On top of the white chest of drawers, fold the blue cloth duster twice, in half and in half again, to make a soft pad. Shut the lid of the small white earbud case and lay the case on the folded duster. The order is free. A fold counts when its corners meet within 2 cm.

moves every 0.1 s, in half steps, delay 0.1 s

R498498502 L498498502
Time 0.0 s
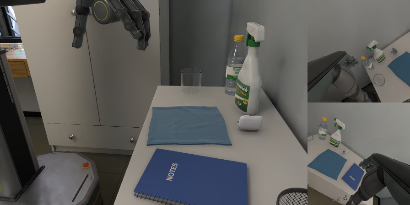C525 R482520373500600500599500485114t518487647i525624648m505625649r485625645l467623622e398521347 L526500475500600500401500515114t518513647i525376648m505376649r485375645l467377622e458513509

R498500502 L498502504
R498510502e504516504 L498512504e502512500
R498524502e504530504 L498526504e502526502
R498542504e504548504 L498542502e502542500
R498556502e499560506 L498556502e500554500
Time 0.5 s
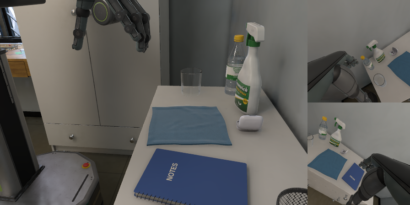C525 R482522373500600500599500485114t518487647i525624648m505625649r485625645l467623622e398522347 L526502476500600500401500515114t518513647i525376648m505376649r485375645l467377622e458515509

R498566502e497568508 L498566502e496562500
R498564502e499566506 L498564502e498562502
R498560502e501564506 L498560504e498560502
R498552504e504558504 L498554504e502554502
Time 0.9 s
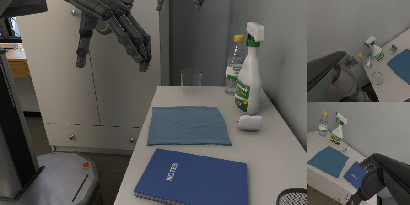C525 R482532373500600500599500486114t518487647i525624648m505625649r485625645l467623622e397532347 L526512475500600500401500515114t518513647i525376648m505376649r485375645l467377622e457525509

R498552502e504556504 L498552504e502554502
R498552502e504556502 L498552502e502552502
R498552502e504556502 L498552502e502554500
R498552502e502558502 L498554502e502554500
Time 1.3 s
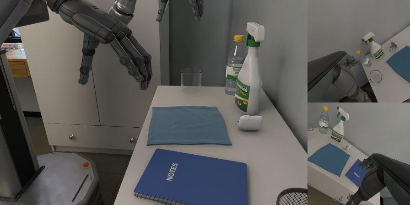C525 R482541373500600500599500485114t518487647i525624648m505625649r485625645l467623622e397541348 L526521476500600500401500515114t518513647i525376648m505376649r485375645l467377622e457534509

R498552502e504558504 L498554502e502554502
R498554502e502558504 L498554502e502556502
R498552502e504558504 L498554502e502554502
R498550502e504556502 L498550502e504552502
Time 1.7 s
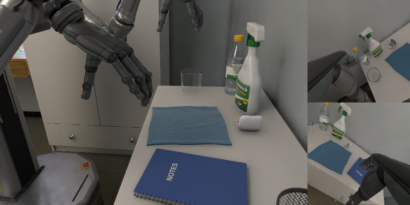C525 R482550373500600500599500485114t518487647i525624648m505625649r485625645l467623622e397550347 L526530475500600500401500515114t518513647i525376648m505376649r485375645l467377622e457543509

R498540502e508548499 L498540502e510546503
R498526502e508534499 L498526504e510532503
hold
hold
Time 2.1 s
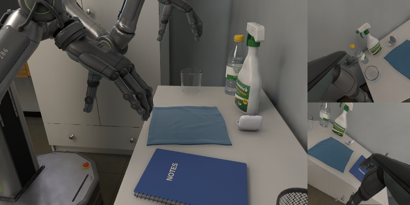C525 R482558373500600500599500485114t518487647i525624648m505625649r485625645l467623622e397558347 L526538475500600500401500515114t518513647i525376648m505376649r485375645l467377622e458551509

hold
hold
hold
R500498502
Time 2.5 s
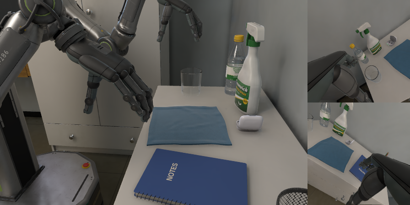C525 R482558373500600500599500485114t518487647i525624648m505625649r485625645l467623622e398559347 L526538476500600500401500515114t518513647i525376648m505376649r485375645l467377622e458551509

Ri499500500m500492500r500498500
Ri496500500m500469494r500477500l501491504
Ri494500500m501440471r501439483l504458506
Ri494500499m502439446r503428448l508429483
Rm502463453r503452438l507437453
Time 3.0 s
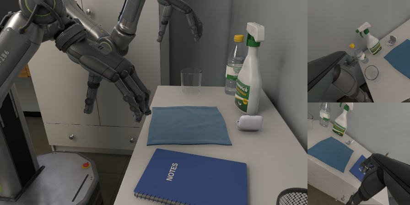C525 R482558373500600500599500485101t518487647i521624648m505589641r485596643l468608628e398559347 L526538476500600500401500515114t518513647i525376648m505376649r485375645l467377622e458551509

Rr502485455l504469446
Rl501495466
Rm501499497r500500495
R506496504500502500500t500502501i500500499m501500494r500500498l501500496
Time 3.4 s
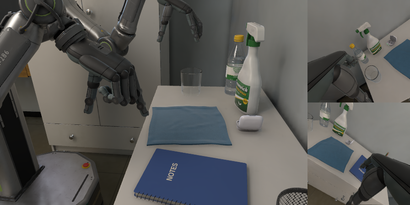C525 R482558373500600500599500485080t518487647i518619649m507552594r488548581l474546575e398559347 L526538476500600500401500515114t518513647i525376648m505376649r485375645l467377622e458551509

R541488510500514500500t500505501i500496500
R583480517500528500500t500508501i500494500m500500497
R614474524500536500500t500510501i500494499
R628474529498540500500t500510501i500498498
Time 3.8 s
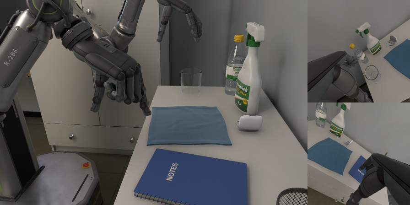C525 R487557374500600501598500480072t518491648i518610651m508552588r488548579l475546571e404560352 L525538475500600500401500515114t518513647i525376648m505376649r485375645l467377622e458551509

R628476529498540500500t500506499
R624480529496538500500t500504499i500498499
R618486526496536500500t500506499i500494499
R614492526496534498500t500508500i500491500
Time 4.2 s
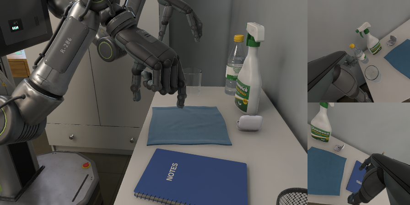C525 R508554378499600501591501459060t518502648i518607650m508552588r488548579l475546571e426559371 L526538476500600500401500515114t518513647i525376648m505376649r485375645l467377622e458551509

R608502525496532498500t500510500i500490500 L498498502
R602510523496530498500t500511500i500489500
R592522522498528498500t500510500i500489500
R585532519498524498500t500509500i500495500
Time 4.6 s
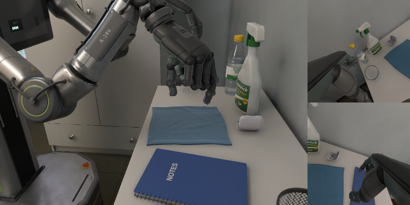C525 R526554381499600501582501443043t518513648i518595649m508552588r488548579l475546571e440554385 L526538476500600500401500515114t518513647i525376648m505376649r485375645l467377622e458551509

R573546516498522498500t500510500i500495500
R563560513496520498500t500502499i500495499
R549576510496520498500t501513498i502482497m500500497r500501497l500501498
R541588510498518496500t500501500i500499500m499500500r500500499l500501500
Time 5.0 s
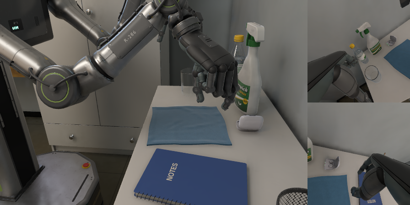C525 R539561384499600501574502433028t518524648i518587649m508552588r488548579l475546571e446550395 L526538475500600500401500515114t518513647i525376648m505376649r485375645l467377622e458551509

R531598509498516496500t500503500i500498500m500500501
R524600506498512498500t499497501i499508502r500500502l500500501
R514576505498508498500r500500501
Ri499503500
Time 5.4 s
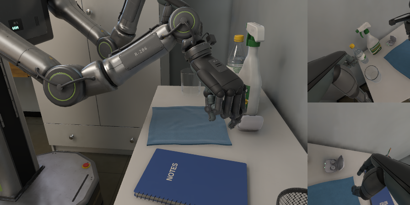C525 R545576385499600500568501427022t518527648i519582649m507552588r488548578l475547571e446552401 L526538475500600500401500515114t518513647i525376648m505376649r485375645l467377622e458551509

R500514502
R498502502
hold
hold
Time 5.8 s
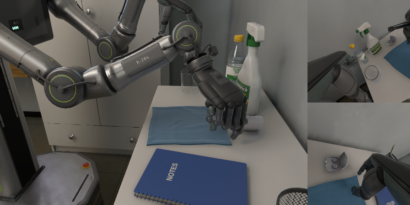C525 R546581385500600500566500425025t518526648i518585649m508552588r488548579l474547571e446553402 L526538475500600500401500515114t518513647i525376648m505376649r485375645l467377622e458551509

hold
hold
R496494504
hold
hold
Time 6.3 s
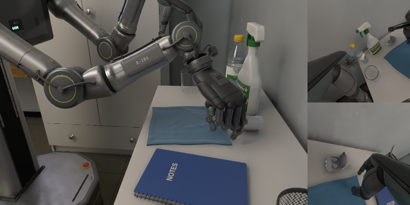C525 R546581385500600500566500425025t518526648i518585649m508552588r488548579l474547571e446554402 L526538475500600500401500515114t518513647i525376648m505376649r485375645l467377622e458551509

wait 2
R498500502
R498504502
R498510502
R496512500
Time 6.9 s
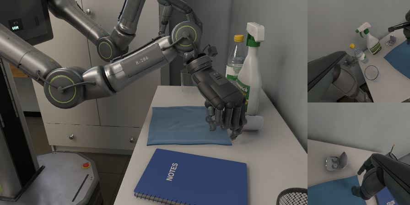C525 R546582385500600500566500425025t518526648i518585649m508552588r488548579l474547571e445554402 L526538475500600500401500515114t518513647i525376648m505376649r485375645l467377622e458551509

R496512500
R496512500
R496512502
R496512502
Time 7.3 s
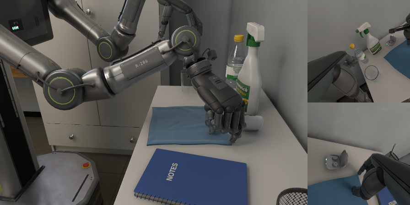C525 R546584385500600500566500425025t518526648i518585649m508552588r488548579l474547571e445555402 L526538475500600500401500515114t518513647i525376648m505376649r485375645l467377622e458551509

R496512502
hold
R498506502
R498498502
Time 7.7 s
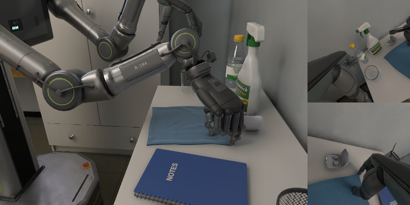C525 R546585385500600500566500425025t518526648i518585649m508552588r488548579l474547571e444556402 L525538476500600500401500515114t518513647i525376648m505376649r485375645l467377622e458551509

hold
Rt500499500
hold
Ri500500501
hold
R498498500t500503500i500498500
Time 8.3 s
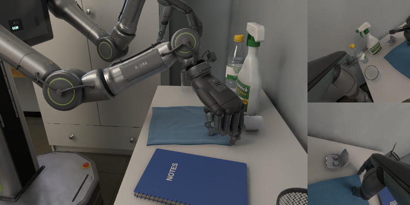C525 R546585385500600500566500425025t518526648i518586650m508552588r488548579l474547571e444555402 L526538476500600500401500515114t518513647i525376648m505376649r485375645l467377622e458551509

R498500500t500505500i500494500
R496502500i500493500
Rt500505500i500494500
R496502502t500504500i500493500
R496504504t500504500i500493500
